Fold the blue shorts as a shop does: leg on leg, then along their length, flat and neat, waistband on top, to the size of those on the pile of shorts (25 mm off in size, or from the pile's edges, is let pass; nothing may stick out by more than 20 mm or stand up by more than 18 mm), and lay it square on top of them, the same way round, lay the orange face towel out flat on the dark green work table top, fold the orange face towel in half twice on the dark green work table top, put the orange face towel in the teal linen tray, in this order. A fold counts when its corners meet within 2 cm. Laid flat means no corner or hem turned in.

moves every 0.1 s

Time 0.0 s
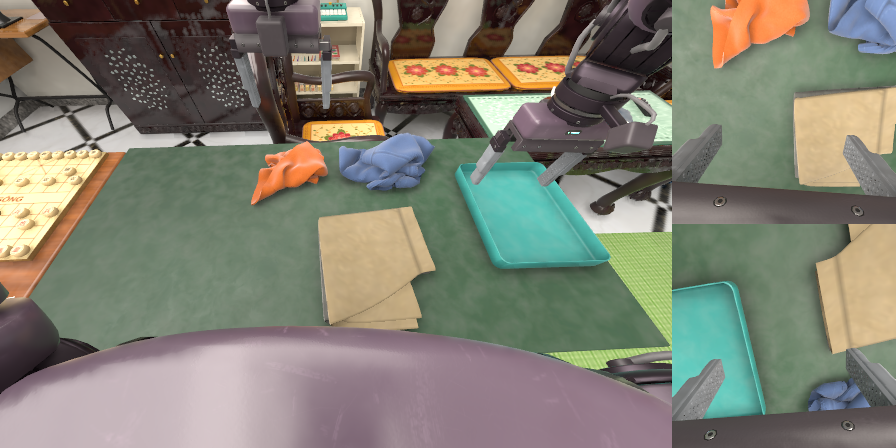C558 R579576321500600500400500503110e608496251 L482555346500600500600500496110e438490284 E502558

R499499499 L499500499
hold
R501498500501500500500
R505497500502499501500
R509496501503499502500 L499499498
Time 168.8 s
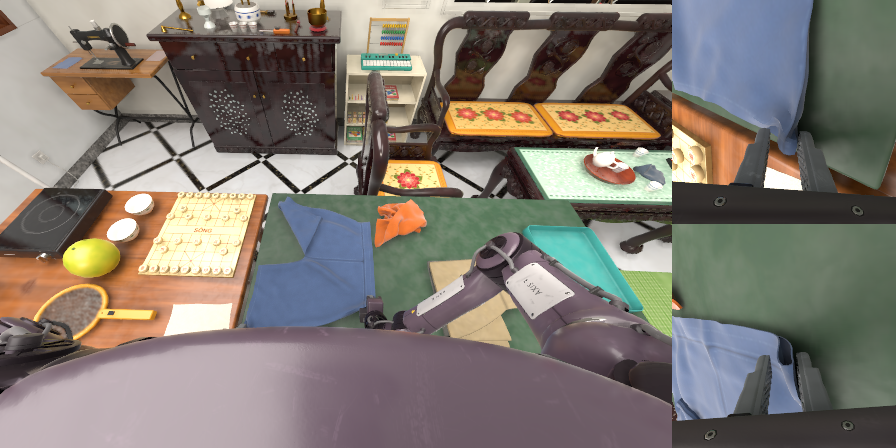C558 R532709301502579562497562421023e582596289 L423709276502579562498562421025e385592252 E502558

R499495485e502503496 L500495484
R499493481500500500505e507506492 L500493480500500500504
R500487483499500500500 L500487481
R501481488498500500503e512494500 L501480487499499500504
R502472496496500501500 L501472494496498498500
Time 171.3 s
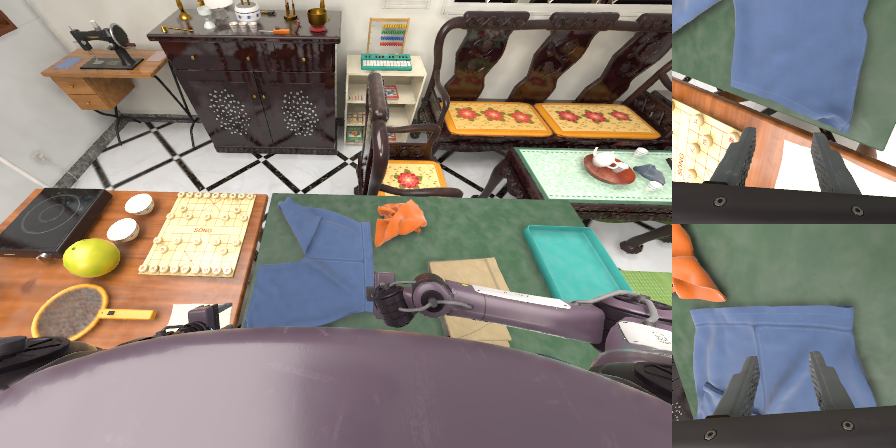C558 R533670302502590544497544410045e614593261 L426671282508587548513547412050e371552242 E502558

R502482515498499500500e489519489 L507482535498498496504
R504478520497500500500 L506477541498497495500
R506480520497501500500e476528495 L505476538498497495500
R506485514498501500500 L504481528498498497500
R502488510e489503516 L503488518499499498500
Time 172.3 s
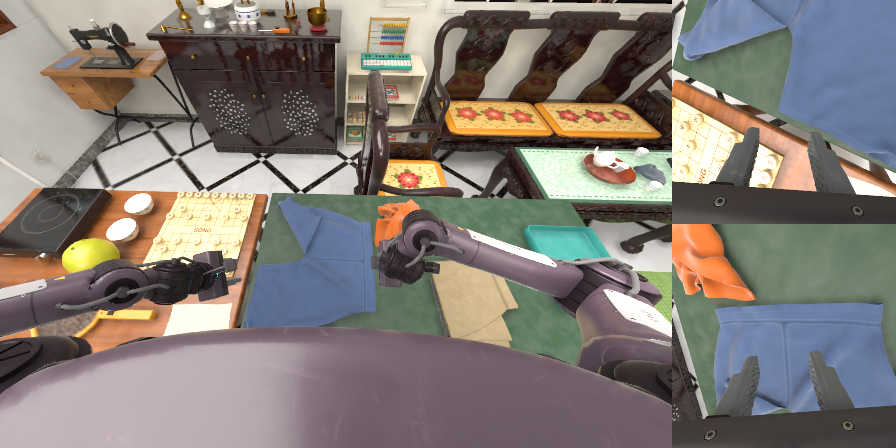C558 R535655316501592538497538408045e607591274 L430655310515589544524540411044e371548240 E502558

R503480518497500500500e499465530 L508479535498498496500
R504477521497500500500e500463527 L508477541498498495500
R504476521497500500500e500466521 L507476543498497495500
R504476521497500500500e499469517 L507476541498497495500
R504476521497500500500e498471514 L507476540498497495500
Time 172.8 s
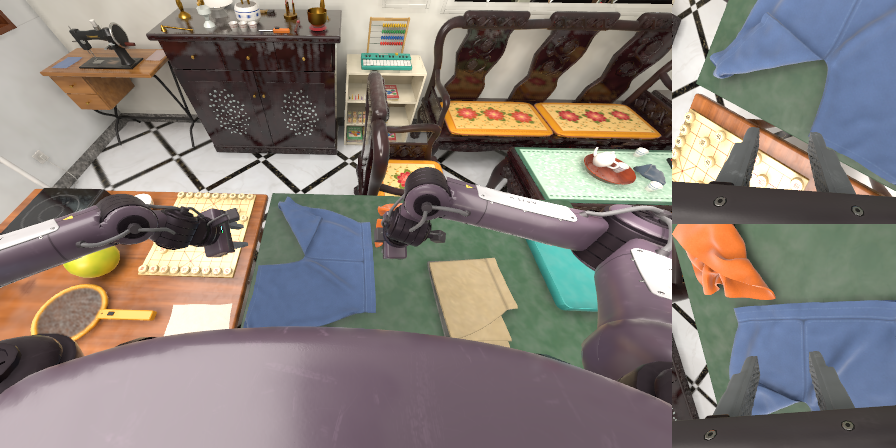C558 R537644326501594534496534406045e607573287 L434644331521588542531535411044e372554250 E502558

R504476522497500500500e497473513 L506476541498497496500
R504475524498500500500e496472512 L506476543498497496500
R503476525498500501500e495471511 L507476542499497497500
R501476526497500501500e493469511 L507474541500497498500e513507534
R502475527497500500500e491468511 L506474541500496498500
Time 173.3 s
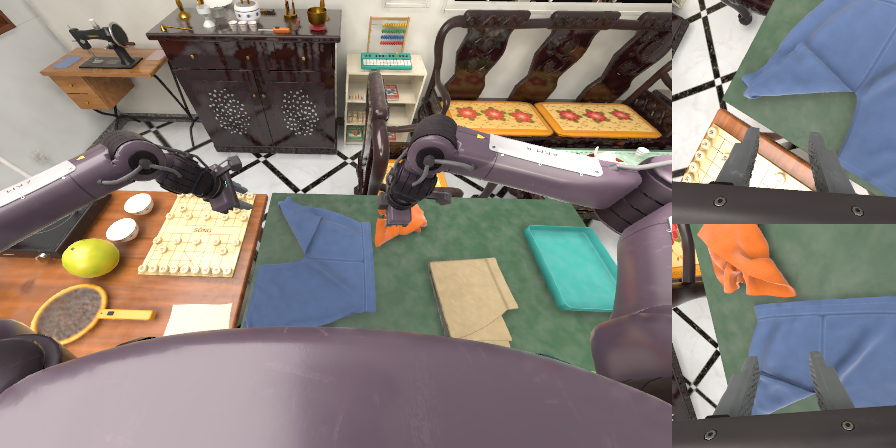C558 R538630341501596528496528404045e605557293 L437630357525588541539529413044e376560266 E502558

R503474528498500500500e488467511 L506473541500496498500
R503475528498500500500e487468509 L506475540500496498500
R503474528498500500500e485469508 L506474541500497498500
R502473529498500500500e482469508 L506474542500497498500
R501474530498500500500e478470508 L506475542500496498500
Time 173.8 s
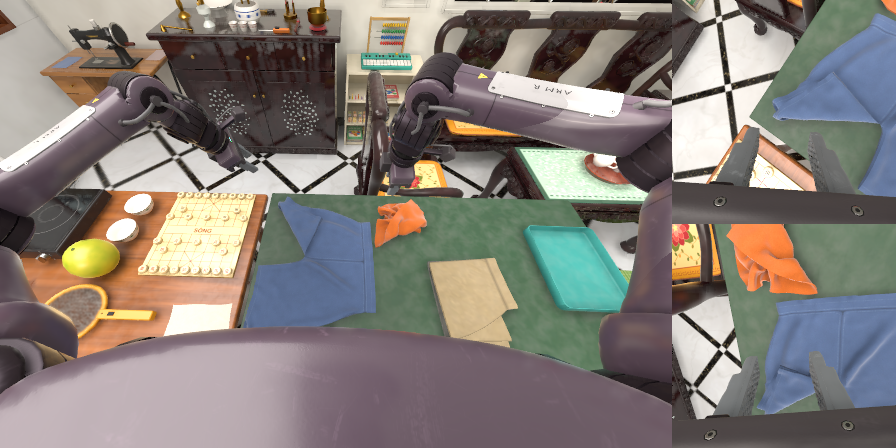C558 R539617356501597524496524403045e598539297 L439617378526587541545527415044e386560283 E502558

R502476530498500500500e476471507 L506475542500496498500
R502477528498500501500e474474506 L505476539500496499500
R502481522e476479505 L505480530500497499500
R502486515499500500500 L504486519
R502492506e487494504 L502491508501499500500
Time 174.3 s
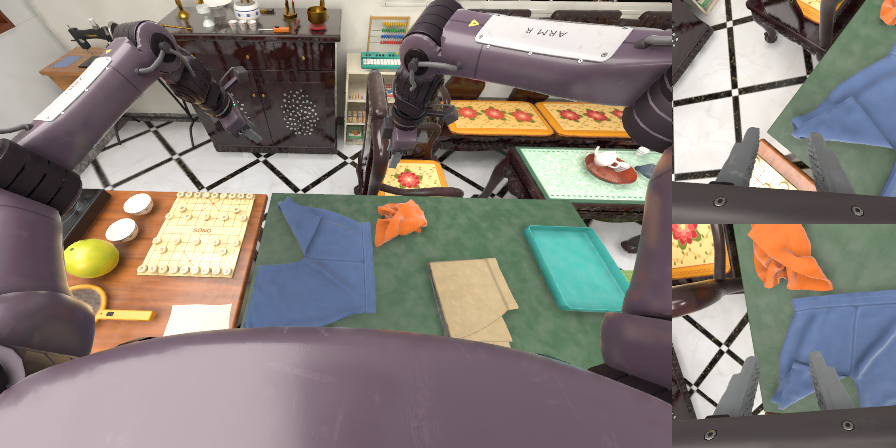C558 R539606371500598520496520402045e587525299 L442606397526587542551525417044e399554297 E502558

hold
hold
hold
R501500499
hold
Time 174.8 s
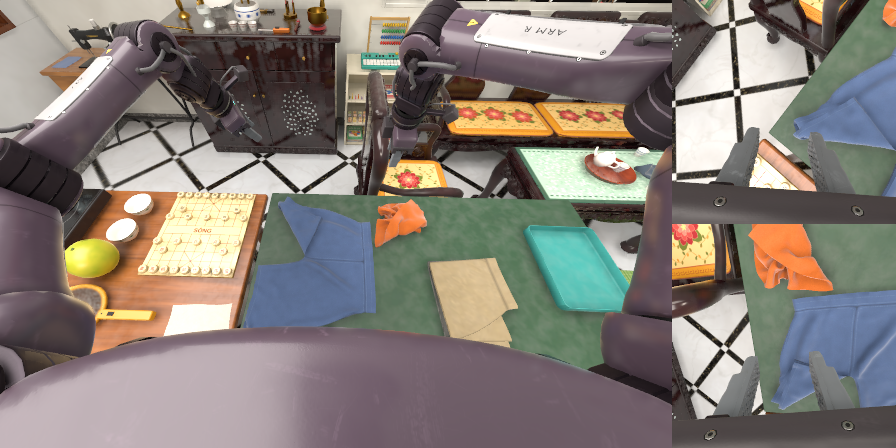C558 R539606371501598520496520402045e586525299 L441606397526587543551525418044e400554298 E502558

L503500499
R501500498 L504499499
R501500498
hold
hold
L506500496499497500500
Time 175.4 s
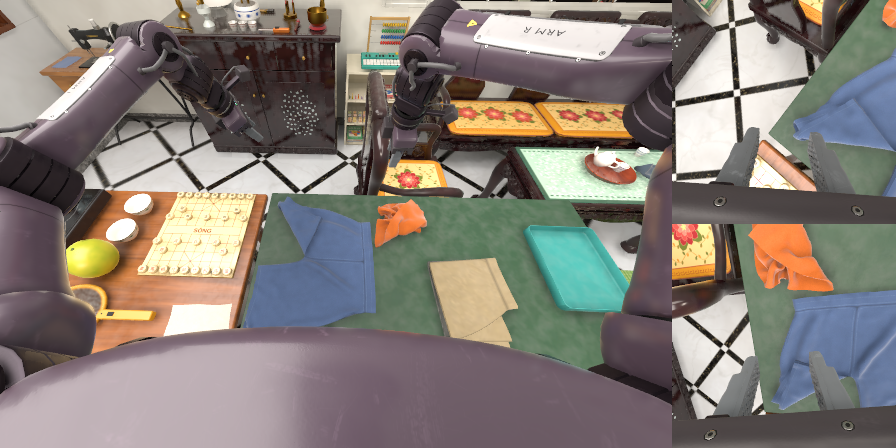C558 R539606371501598521496521402045e586525299 L442606397526587543551525418044e400554298 E502558

L512501493498493499505
L520502490497490499500
L523503488496488499500
L525504487495486499500
L526504487495486499500
